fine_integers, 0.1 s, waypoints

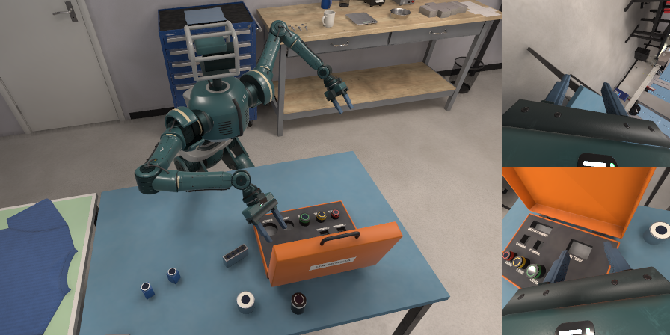R 604 -277 939, 74 0 -67, 0 -100 0, 64. L 356 523 917, 70 0 -71, 71 -1 70, 60. Base. Camera 1025 -789 1857, -52 51 -69, 71 70 -3
60424,-27673,93946,-28697,36,-12701,6417,35640,52340,91682,17679,17554,7238,5961,0,0,0

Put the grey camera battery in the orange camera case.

58571,-34802,94402,-29169,2005,-12888,6819,35636,52340,91712,17705,17586,7215,5961,32,8,2
